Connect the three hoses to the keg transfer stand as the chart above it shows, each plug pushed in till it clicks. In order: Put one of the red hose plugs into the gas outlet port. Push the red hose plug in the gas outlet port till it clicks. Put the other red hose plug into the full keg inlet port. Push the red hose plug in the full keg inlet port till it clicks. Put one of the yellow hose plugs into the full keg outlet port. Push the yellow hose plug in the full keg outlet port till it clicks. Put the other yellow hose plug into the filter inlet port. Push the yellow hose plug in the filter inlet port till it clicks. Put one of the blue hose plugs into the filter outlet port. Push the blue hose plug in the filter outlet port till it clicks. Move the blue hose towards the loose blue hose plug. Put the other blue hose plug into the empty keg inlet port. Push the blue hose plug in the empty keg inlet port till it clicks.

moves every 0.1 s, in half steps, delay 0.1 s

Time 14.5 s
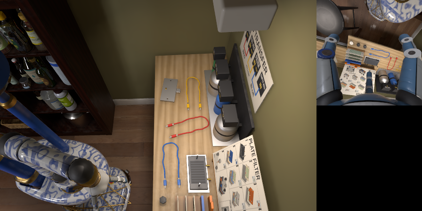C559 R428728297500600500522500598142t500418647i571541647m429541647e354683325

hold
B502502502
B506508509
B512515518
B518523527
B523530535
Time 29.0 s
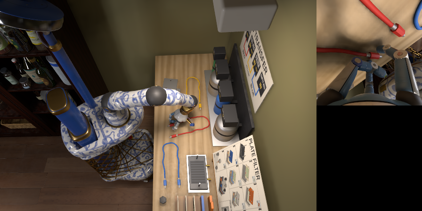C559 R499839415461591488412459475039t500528602i524513647m476513647e479720395

Ri487492493m513492493
Ri488493493m513493493
Ri486495492m513494492
Ri486497492m514496492
Ri486498493m513498493
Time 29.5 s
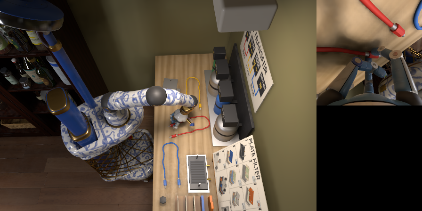C559 R499839415461591488412459475022t500528602i514504642m487504642e479720395

hold
Rt500500498
Rt500499497
hold
R498498502500502500500
R493490509500506500500
R485478515500512500500
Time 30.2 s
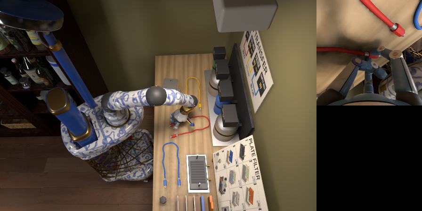C559 R499839416461591489412459475021t500527599i514504642m487504642e479720395

R474462527500520500500
R465450538500530502500
R464440548500540502500
R467436557500546502500
R474438567500554502500
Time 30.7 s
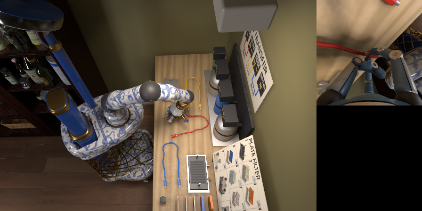C559 R492828424459591498409459496020t500527599i514504642m487503642e472711397

R483442574500560502500
R489444577502564502500
R492444581502566500500
R492444583502566500500
R492446583502564502500
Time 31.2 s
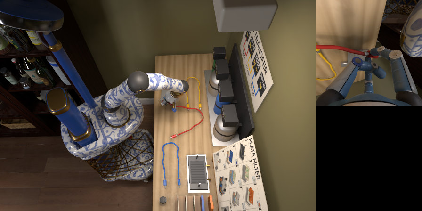C559 R487811447466592521423460550020t500527599i514504642m487503642e457697404

R494446581502564502500
R494444581502566502500
R494440581502566500500
R493432575502562500500
R499418556502552502500
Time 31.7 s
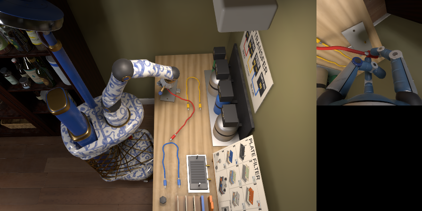C559 R486798467481591536460460582020t500527599i514504642m487504642e444689412

R510410541502544502500
R535428549500550504500
R556456563501558506500
R573482571501562506500
R577494571503564506500
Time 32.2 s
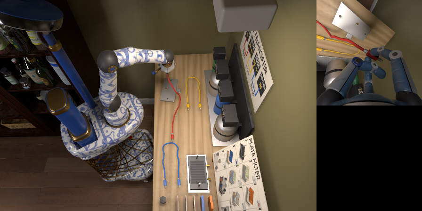C559 R493779483499592540505460591020t500527599i513504642m487504642e432685419

R575504567503566506500
R574510559502566504500
R571514553502566502500
R569514548504566502500
R565514544504566502500
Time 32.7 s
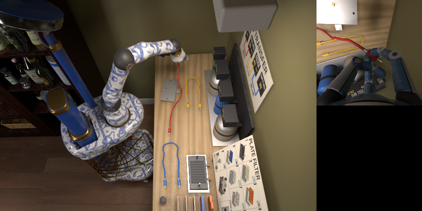C559 R513780499517592536558461571020t500527599i513503641m487504642e447690427

R564512540504566502500
R564512538504566502500
R566512538506564501500
R568514538506560499500
R567516532504552498500
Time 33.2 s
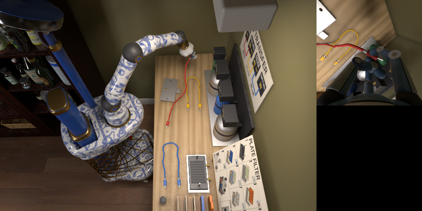C559 R531784510532592525590463523019t500527599i512502641m488505642e454698443

R565512524502540498500
R562506514502528498500
R553502505502516498500
R540500500502508498500
R524500498
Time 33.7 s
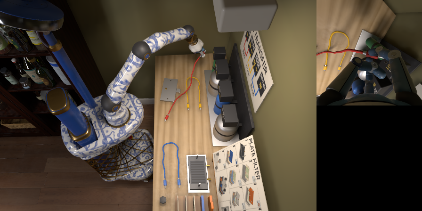C559 R549786515538591515592463491019t500527599i511500640m488507642e463711456

hold
hold
hold
R486502501500496500500
R472508503498490498500
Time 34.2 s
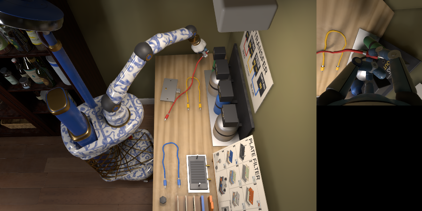C559 R551786515539591515592462490019t500527599i511500640m488507642e464712456

R467524507496482498500
R467542513494474499500
R470562519492464499500
R468578523492456497500
R469588529491450495500
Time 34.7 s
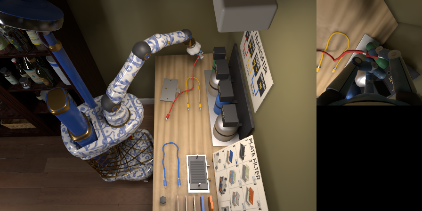C559 R543795518537591518591461511019t500527599i511500640m488507642e462710455

R471594533491448493500
R475594533491452493500
R478590526493458495500
R484578522495466494500
R487566515498474496500
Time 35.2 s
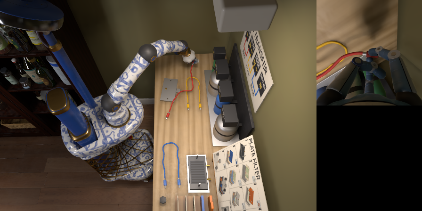C559 R535822527531591527573459555019t500527599i511500640m489508642e470722460

R493550509500482498500
R498536502500490498500
R500530500
R498528502
R500528500
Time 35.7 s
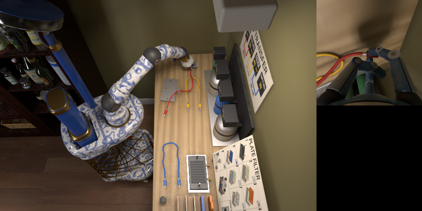C559 R534834529530591529565458563019t500527599i511500640m489508642e473727461

R500524498
R500514498
hold
hold
hold
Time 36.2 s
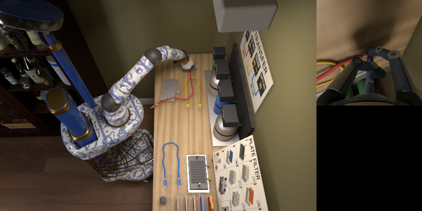C559 R534838529530591529565458563019t500527599i511500640m489509642e474730463

hold
hold
Rt500501502i498502499m504498497
Ri506504499m494503499
Rt500500499i505505499
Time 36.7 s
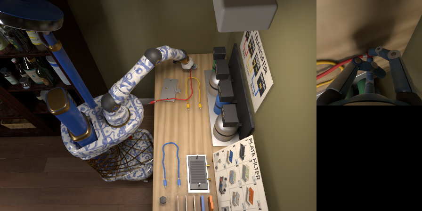C559 R534838529530591529565458563020t500528600i511500640m489509642e474730463

R500502500i505505499m493502499
Ri507504499m493503499
Ri511508505m490505503
Ri507507505m494503504
Rt500500501i502505504m498500503
